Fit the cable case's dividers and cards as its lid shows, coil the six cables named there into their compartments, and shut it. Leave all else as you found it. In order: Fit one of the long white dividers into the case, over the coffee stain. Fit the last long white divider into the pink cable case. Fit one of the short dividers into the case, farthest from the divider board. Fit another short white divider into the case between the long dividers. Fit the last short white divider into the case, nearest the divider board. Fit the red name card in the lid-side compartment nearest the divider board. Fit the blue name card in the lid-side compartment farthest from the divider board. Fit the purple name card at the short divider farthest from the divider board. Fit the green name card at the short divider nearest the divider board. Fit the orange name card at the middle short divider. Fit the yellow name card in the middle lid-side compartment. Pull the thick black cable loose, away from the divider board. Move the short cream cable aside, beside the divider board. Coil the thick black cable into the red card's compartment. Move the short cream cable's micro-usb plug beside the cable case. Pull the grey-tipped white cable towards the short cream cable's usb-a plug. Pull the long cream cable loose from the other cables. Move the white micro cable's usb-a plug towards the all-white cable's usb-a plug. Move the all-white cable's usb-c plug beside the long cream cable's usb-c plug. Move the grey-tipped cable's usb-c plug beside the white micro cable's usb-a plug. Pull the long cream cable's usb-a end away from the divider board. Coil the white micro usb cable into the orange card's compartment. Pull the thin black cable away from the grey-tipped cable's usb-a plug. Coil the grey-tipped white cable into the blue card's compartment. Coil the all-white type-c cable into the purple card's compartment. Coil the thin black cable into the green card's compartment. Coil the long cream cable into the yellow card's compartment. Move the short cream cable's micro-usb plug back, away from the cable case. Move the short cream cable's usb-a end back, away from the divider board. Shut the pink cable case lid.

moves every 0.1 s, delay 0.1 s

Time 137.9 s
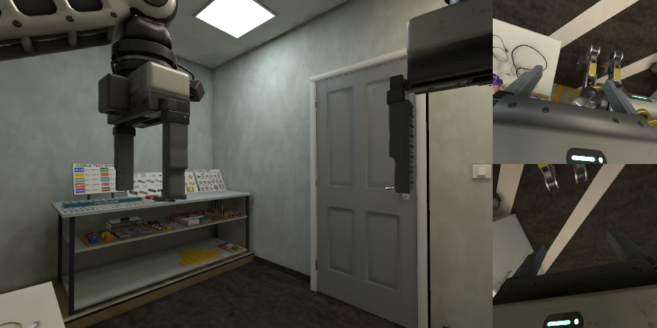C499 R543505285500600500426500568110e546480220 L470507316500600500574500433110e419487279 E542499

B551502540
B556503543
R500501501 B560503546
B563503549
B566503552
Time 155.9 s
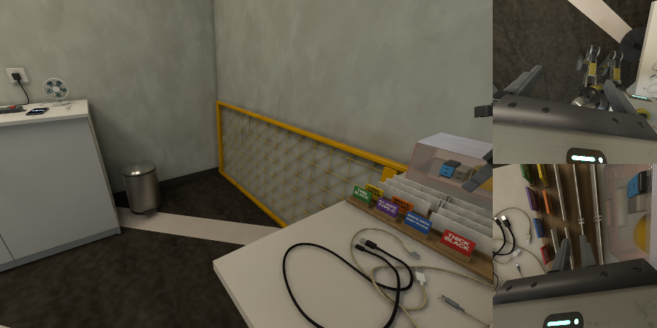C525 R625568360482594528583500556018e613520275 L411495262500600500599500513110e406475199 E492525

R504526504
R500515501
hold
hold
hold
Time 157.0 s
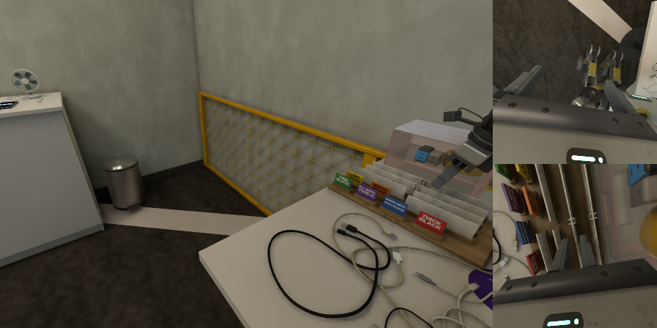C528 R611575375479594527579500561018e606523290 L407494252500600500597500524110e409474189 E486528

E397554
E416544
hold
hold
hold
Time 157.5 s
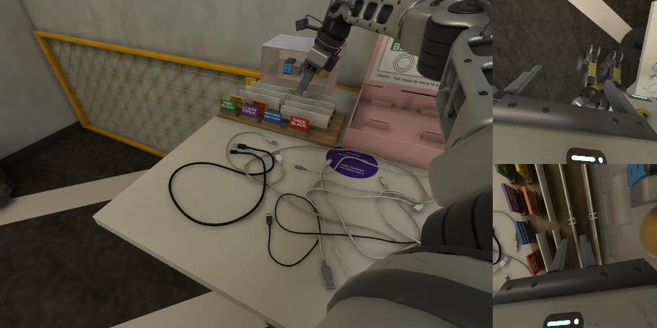C541 R536570411469594515545500589018e568518332 L404488213500600500578500563110e433468157 E461542

hold
hold
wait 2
R502509500501500500500
R503517500
R503519499
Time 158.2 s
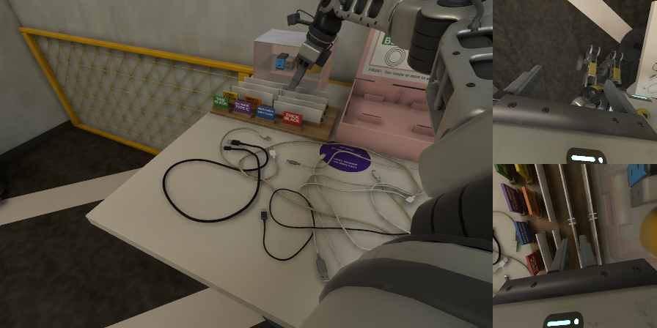C542 R533571412469594515543500590018e567518333 L404488211500600500577500564110e434468156 E460542

R501515499
R501509500
R500503500500500500482
hold
R500500500
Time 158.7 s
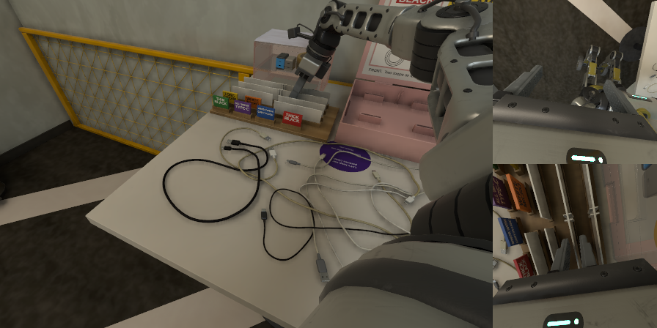C542 R534577411469594515544500590013e568520333 L404488211500600500577500564110e434468156 E460542

hold
R500499500
R500490500
R500479500
R500467500
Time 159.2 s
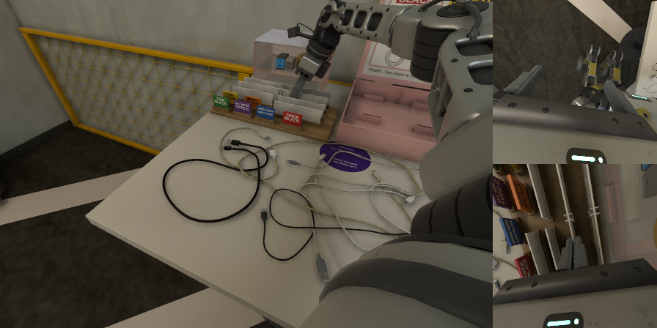C542 R534576411469594515544500590002e568520333 L404488211500600500577500564110e434468156 E460542

R502461497500502500500
R512467485500508500500
R522479472500514500500
R531490462500519500500
R536496454499522500500
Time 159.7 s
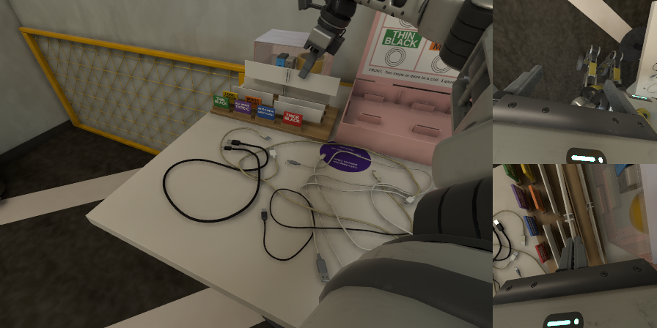C542 R539560406471594519553499585002e578516327 L404488211500600500577500564110e434468156 E460542

R541499452499525501500
R545500453500526501500
R550500458500527500500
R555500464499528500500
R560501473499528500500
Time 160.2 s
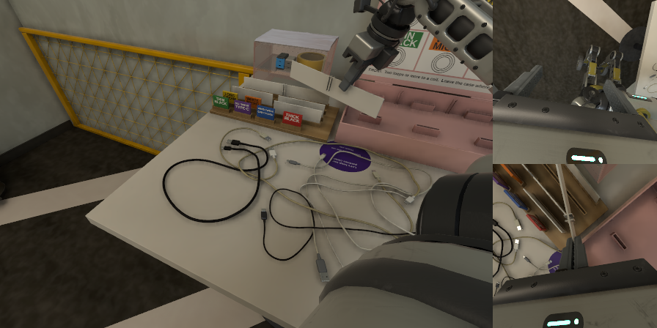C542 R561558382481593531585499553002e600539307 L404488211500600500577500564110e434468156 E460542

R564502480500528500500e513515470
R567501485500528499500e515501469
R568500488500527499500e515492470
R568499490501527500500e511493476
R567499490501527500500e507497482
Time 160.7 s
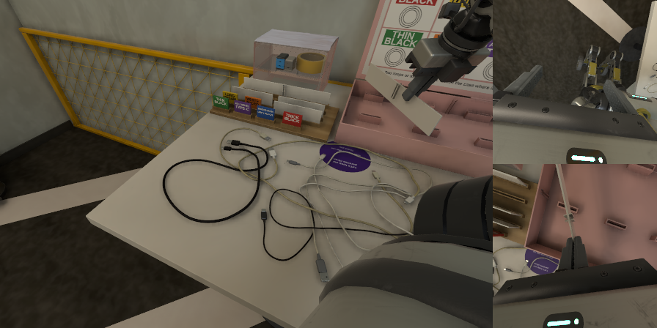C542 R594559371499593536600500505002e608545291 L404488211500600500577500564110e434468156 E460542

R566500490501527500500e504500489
R564501490501526499500e502501493
R548506492501519499500
R526512496500511500500
R510512499
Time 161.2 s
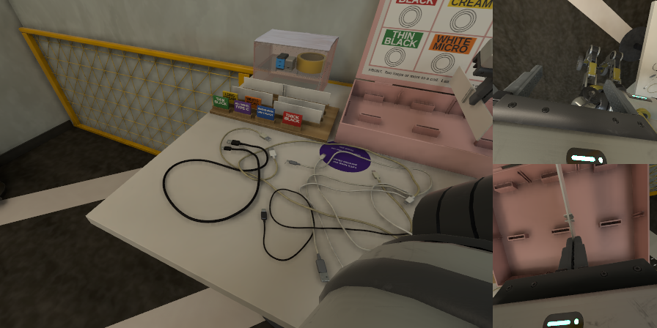C542 R626560366515592535592500460002e610545285 L404488211500600500577500564110e434468156 E460542

hold
hold
hold
R500501496
R501503493
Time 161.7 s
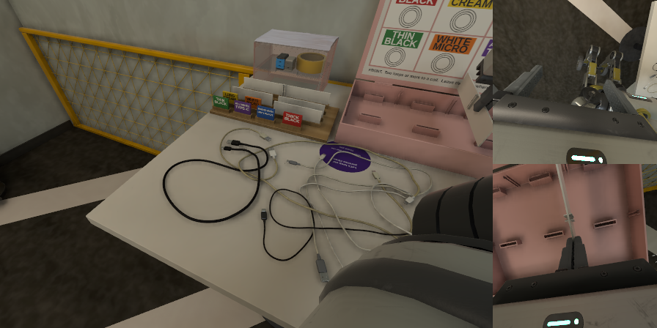C542 R629563366516593534590500457002e610545284 L404488211500600500577500564110e434468156 E460542

R502506495500501500500
R501508498
R498506497
R497502494
R498501496499500500500
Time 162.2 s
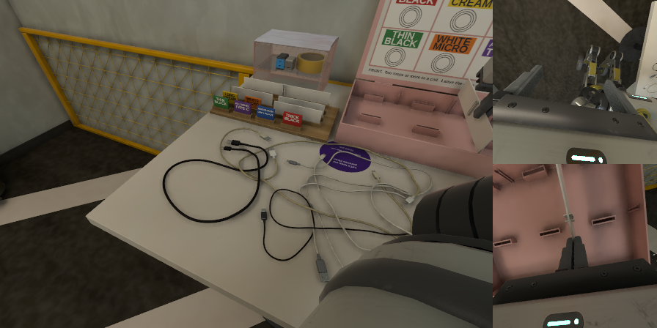C542 R629565363516593534590500456002e610547281 L404488211500600500577500564110e434468156 E460542

R500502499498500501500
R500505500497500501500
R500507500497500501500
R500508501
R501509501e499504501
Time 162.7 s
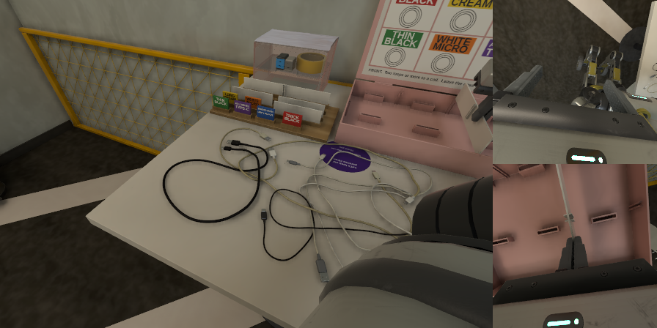C542 R629568363515594531590500456002e611546281 L404488211500600500577500564110e434468156 E460542

R501506501
hold
hold
hold
R500506500
R500512500
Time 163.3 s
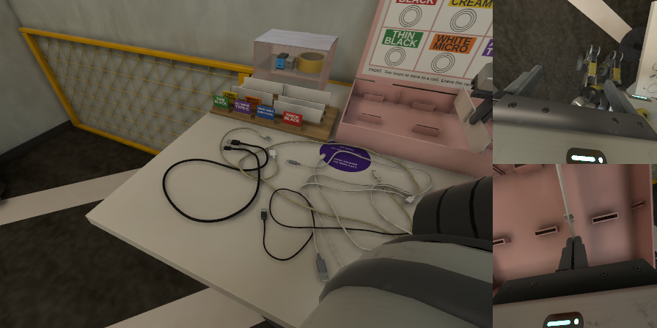C542 R629569363515594531590500456002e610547281 L404488211500600500577500564110e434468156 E460542

R500516500
R499515501
R499514501
R499512500
R499507500
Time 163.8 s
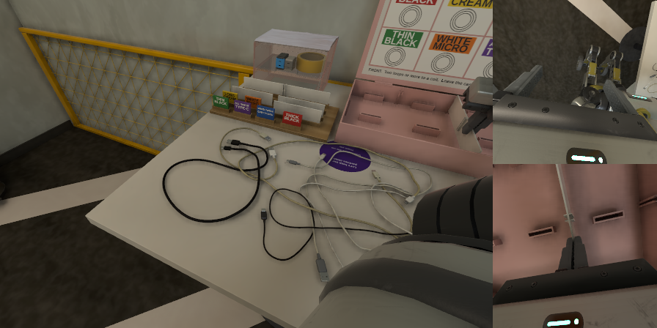C542 R629577363516594531590499456002e610549279 L404488211500600500577500564110e434468156 E460542

R499503500500500500512
Re498504502
hold
hold
R501498500
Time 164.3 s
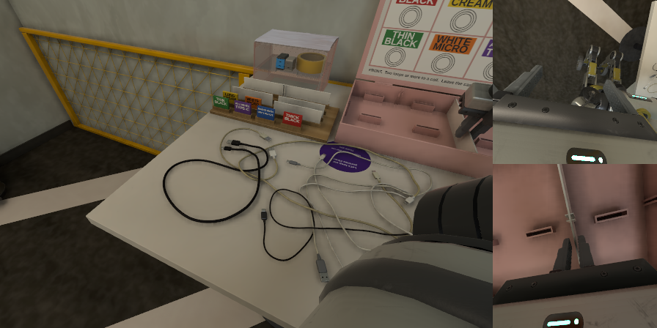C542 R629579363515594531590500456014e610551279 L404488211500600500577500564110e434468155 E460542

R501488500
R499475501501499500504
R493466505501496501500
R484465510502491501500
R468476522504482501500e497495517
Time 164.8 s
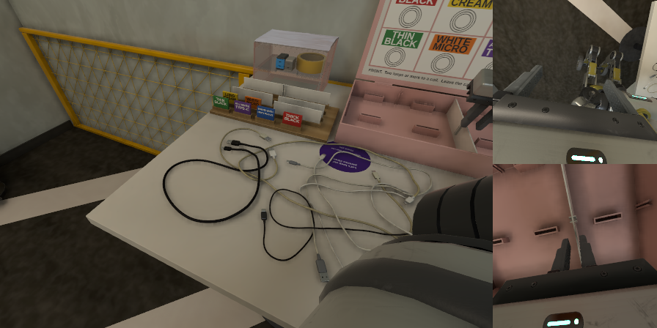C542 R628570364514594532591500458018e610547281 L404488211500600500577500564110e434468156 E460542

R455489532506474502500e495498519
R447496537507470502500e494498520
R446497537507469502500e493496521
R445496536508468503500e492494524
R445496536508469503500e491490525
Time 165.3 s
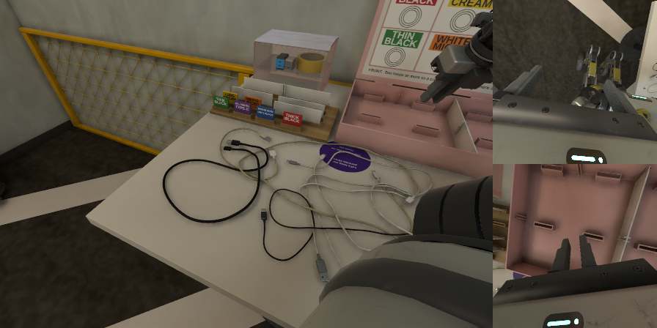C542 R605563380494590543600505503018e608545291 L404488211500600500577500564110e434468156 E460542

R446496535508469503500e489487528
R446496535507469503500
R446496534507469503500
R446497534508469503500
R447497533508469503500
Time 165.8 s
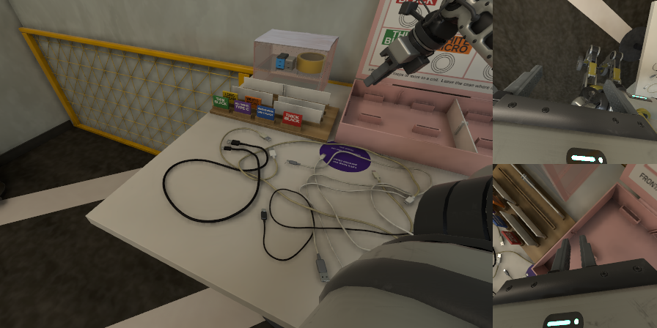C542 R576561399464583542582506557018e601536306 L404488211500600500577500564110e434468156 E460542

R449498532507470502500
R458508526506476502500
R470520519505483502500
R486526510503491501500
R496524503
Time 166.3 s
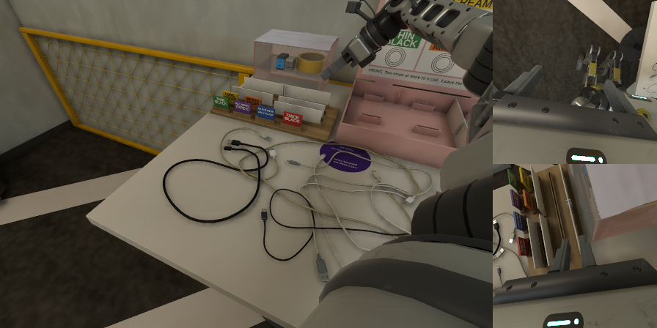C542 R553564413443577529546501589018e583523325 L404488211500600500577500564110e434468156 E460542

R500514500
hold
R500500500
hold
hold
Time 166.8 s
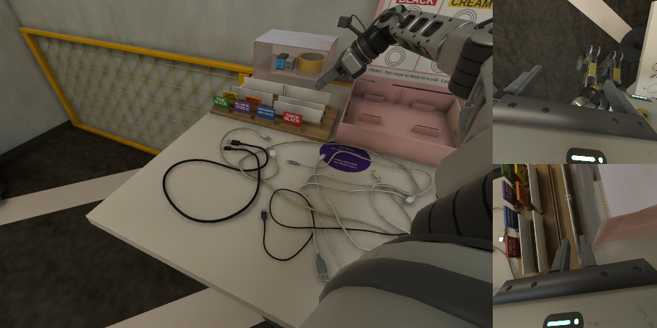C542 R551570414443577528544500590018e581525326 L404488211500600500577500564110e434468156 E460542

hold
R501508499
R502516499500500501500
R501519499
R500515500
R500509500
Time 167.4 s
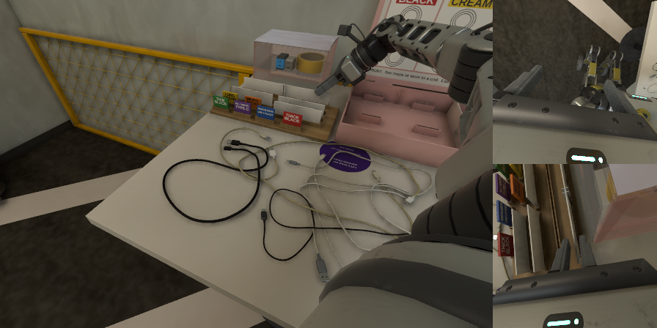C542 R552575414442576528544500590018e582527326 L404488211500600500577500564110e434468156 E460542

R500503500500500500482
hold
hold
hold
R500498500
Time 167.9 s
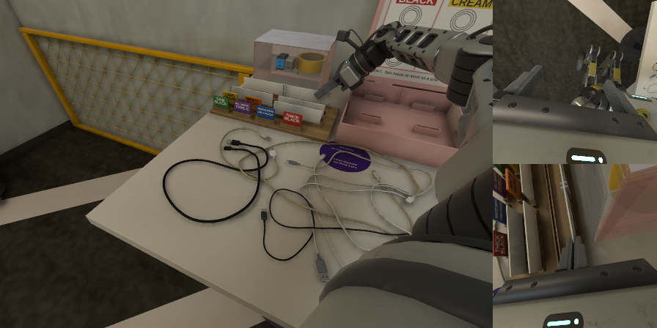C542 R552578414442576528544500590002e581527326 L404488211500600500577500564110e434468156 E460542

R500491500
R500481500
R500469500
R501462497500501500500
R505468487499505500500
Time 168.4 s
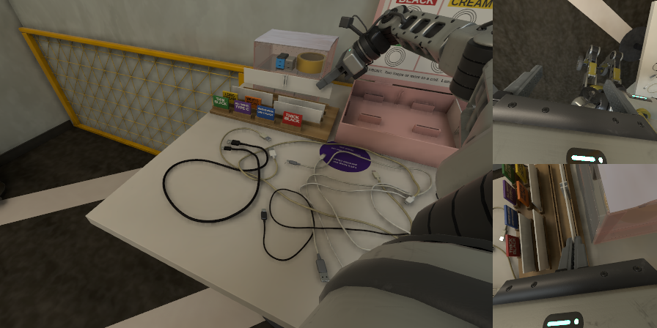C542 R552568414442576528544500590002e582525326 L404488211500600500577500564110e434468156 E460542

R508479476499508500500
R511488468500511501500
R512494460500513501500e537534458
R515498454500515500500e532543454
R516499448500517500500e526542451
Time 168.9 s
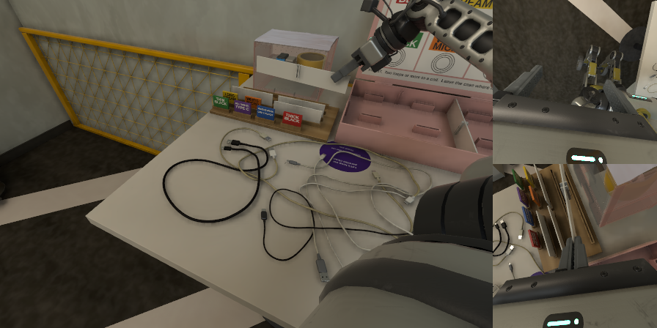C542 R557559398448576539560500580002e598533311 L404488211500600500577500564110e434468156 E460542

R519499444500519500500e521537447
R522500444499523500500e516532445
R525501448499526501500e511526447
R526501459499528500500e507518455
R527501471500530500500e503511466
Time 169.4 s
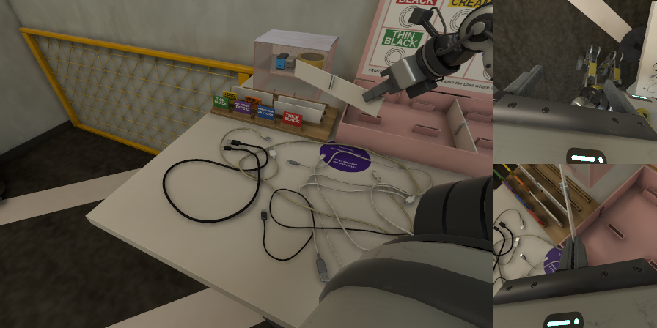C542 R569559370469576557588500548002e608552283 L404488211500600500577500564110e434468156 E460542

R527501485500531500500e502504479
R528501495500532500500e502500490
R526502500500531500500e502496499
R526502502501531500500e501495504
R526501502501531500500e501494508
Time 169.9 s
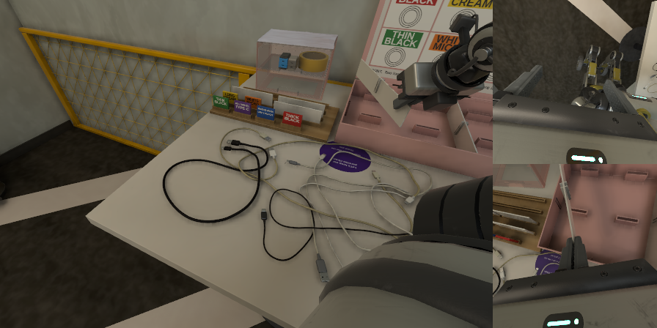C542 R583560365505575566600500493002e610554273 L404488211500600500577500564110e434468156 E460542

R524501502501530500500e501493511
R517508501501521500500
R508513501501511500500
R503511500
hold
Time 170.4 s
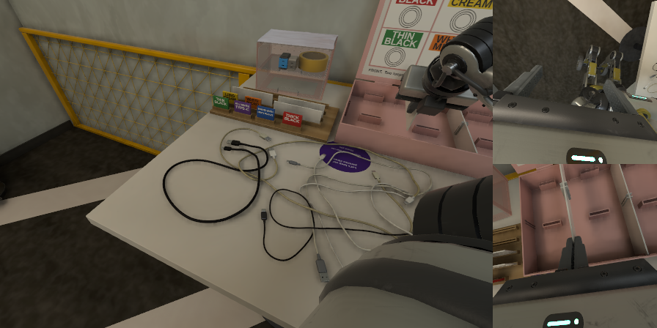C542 R592563365529574560590500456002e610552276 L404488211500600500577500564110e434468155 E460542

hold
hold
R500503500
R500505499
R500507499
R499506499
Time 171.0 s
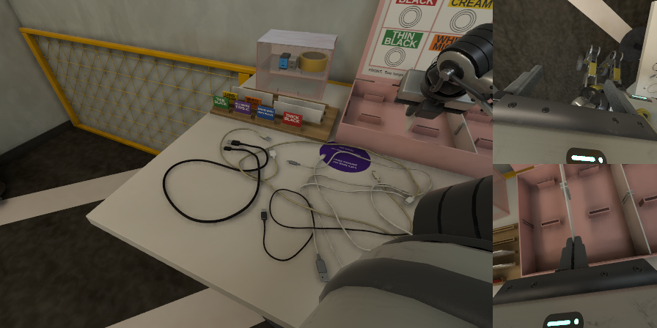C542 R592565365529574561590500457002e610552275 L404488211500600500577500564110e434468155 E460542

R498504497
R497502495
R499501496499500500500
R500502499498500501500
R500503500497500501500
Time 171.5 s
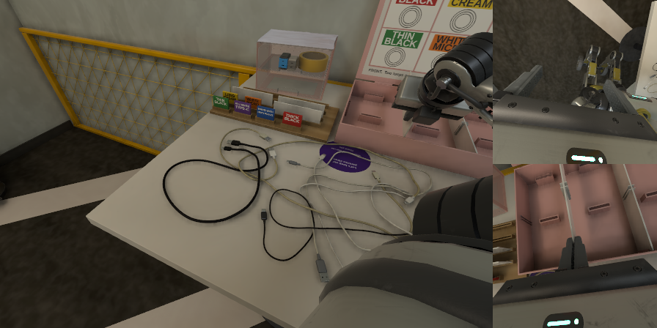C542 R591567364529574561590500457002e610553273 L404488211500600500577500564110e434468155 E460542

R500505501497500501500
R500508501
R501508501
R500505501
R500502501
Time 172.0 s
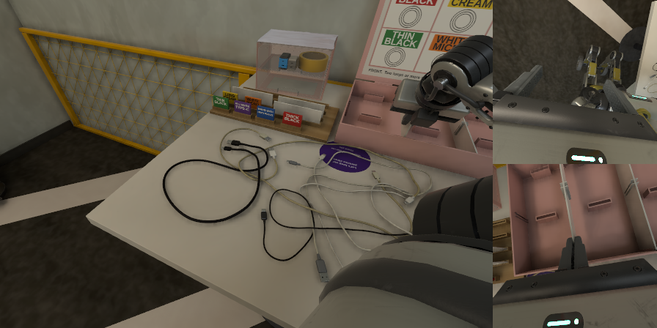C542 R592570364528577558590500456002e610552274 L404488211500600500577500564110e434468155 E460542

Re499504501
R500500500
hold
R500500500
R500506500
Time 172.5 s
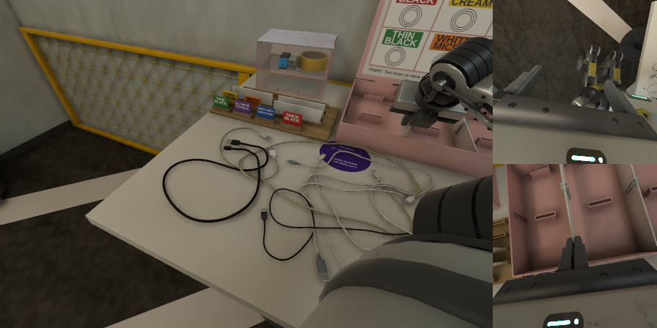C542 R592570365528577558590500456002e610553274 L404488211500600500577500564110e434468156 E460542

R500512500
R500515500
R500515500
R500514500
R500512500
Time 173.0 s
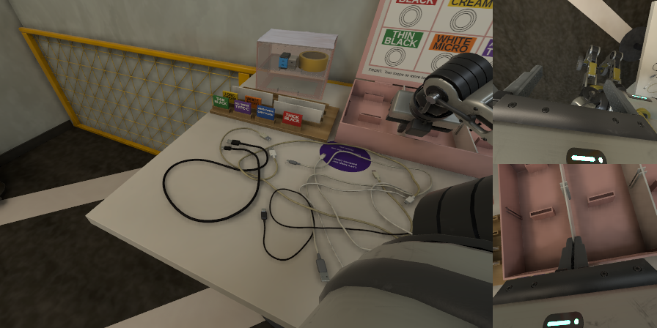C542 R592576365528577558590500456002e610553272 L404488211500600500577500564110e434468156 E460542

R499508500
R500503500500500500512
hold
hold
hold
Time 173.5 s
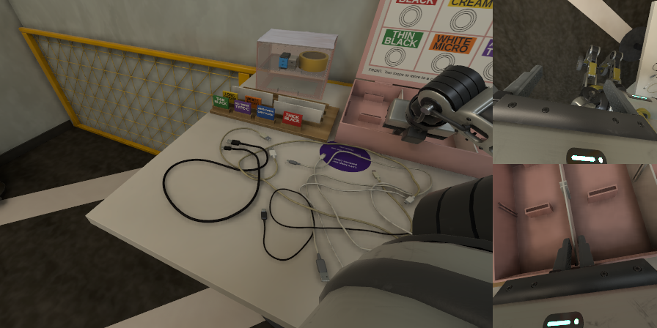C542 R592579365528577558590500456014e610554271 L404488211500600500577500564110e434468156 E460542

R500498500e498503501
R500488500e499502503
R499476500500499500504e500497507
R493467503498496499500e501491517
R486465507494492498500e501484527
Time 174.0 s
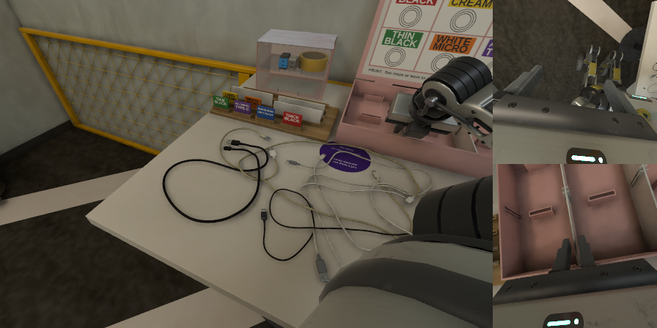C542 R592575365528577558590500457018e610554272 L404488211500600500577500564110e434468156 E460542

R473476513489483496500e498479537
R462488517484476494500e494475545
R456495520482472494500e490473548
R455496520481471494500e484472550
R456496519481471493500
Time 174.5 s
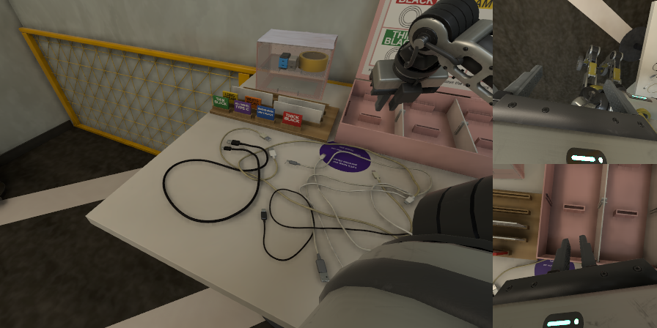C542 R576564372516587547599487490018e608543292 L404488211500600500577500564110e434468156 E460542

R456496519482471493500
R456496519482471494500
R457496519481471494500
R457495518481471493500
R457494518482471494500
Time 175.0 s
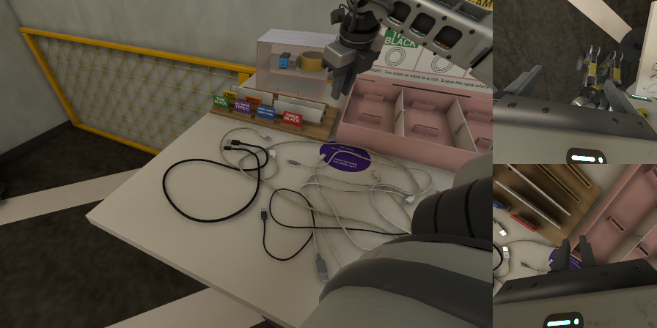C542 R553562382509598520586482547018e593527317 L404488211500600500577500564110e434468156 E460542

R459494519482472494500e442473534
R461497519483473494500
R467506516486477495500
R476519511490483496500
R488524507495491498500
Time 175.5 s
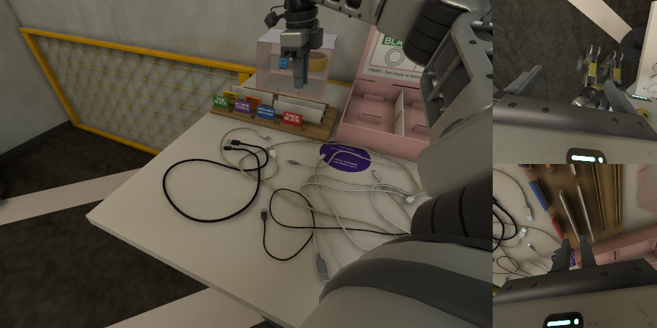C542 R532561391516598494551497586018e562516334 L404488211500600500577500564110e434468156 E460542

R496523503
R501514500
R501505500
hold
hold
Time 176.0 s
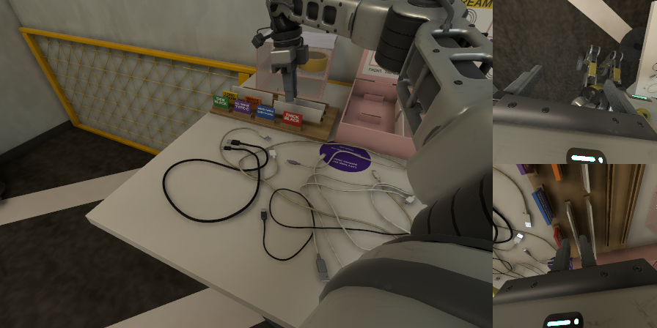C542 R529570393519598491544500590018e557519336 L404488211500600500577500564110e434468156 E460542

R500508500500499500500
R500516501
R500519501
R500515500
R500509500
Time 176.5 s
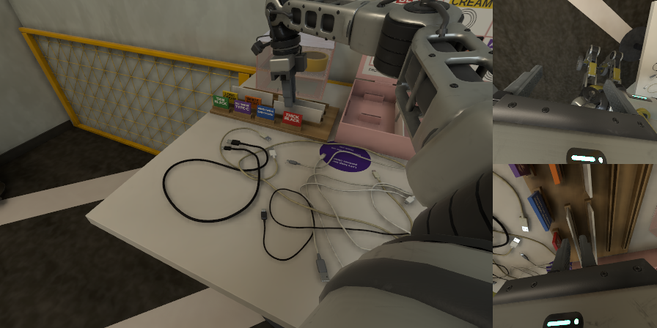C542 R529575393519598491543500590018e557521337 L404488211500600500577500564110e434468156 E460542

R500503500500500500482
hold
hold
hold
R500498500
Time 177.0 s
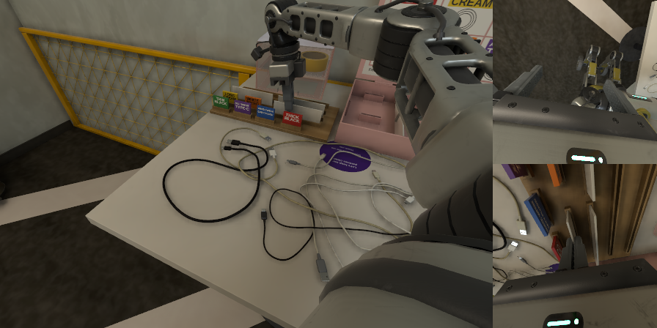C542 R529577393519598491543500590002e557522337 L404488211500600500577500564110e434468156 E460542

R500490500
R500480500
R500468500
R503462499
R518467496
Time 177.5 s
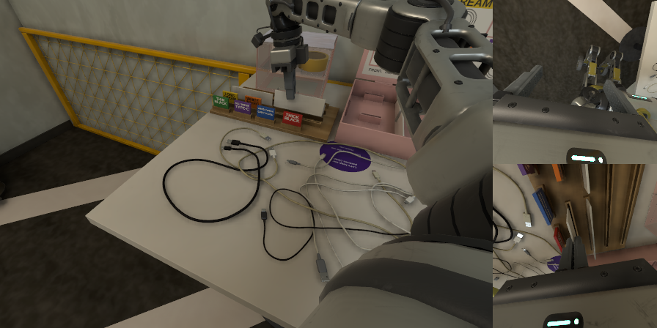C542 R529567393519598491543500590002e556519336 L404488211500600500577500564110e434468156 E460542

R537478492
R553490489500500501500
R559496487
R562499487
R562500487500500500500
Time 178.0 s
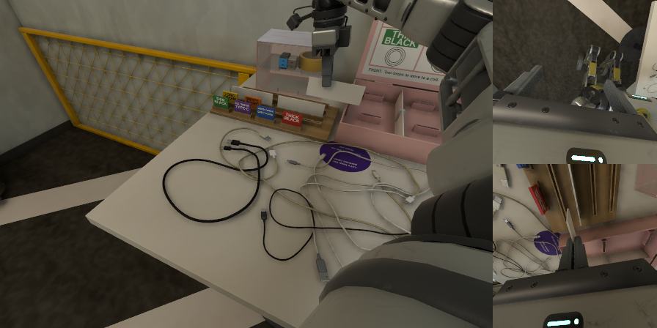C542 R552559388518598491543500590002e573518330 L404488211500600500577500564110e434468156 E460542

R562500486501500501500
R561500486
R561500487
R559500488
R545500490500500500500
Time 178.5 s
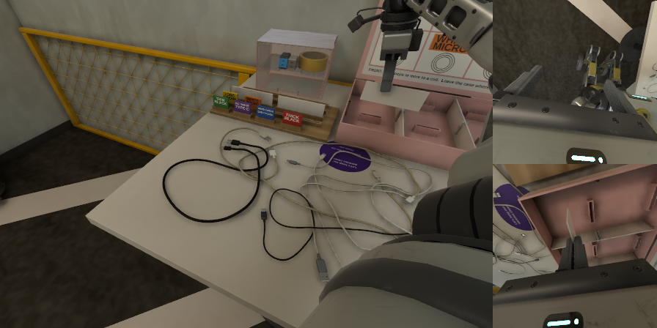C542 R585559381516598492543500590002e591525319 L404488211500600500577500564110e434468156 E460542

R530500493
R522499496
R522500496
R521500495e505501494
R527500494e507499492 Le500499498
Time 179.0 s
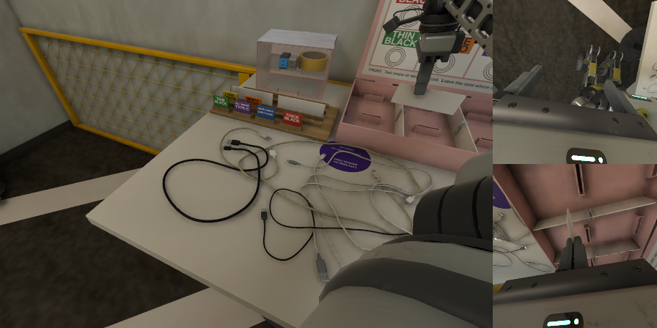C542 R601559377516598492543500590002e596529314 L404488211500600500577500564110e434468156 E460542

R543500491501500501500
R557500488
R562499487
R558499488
R550499490
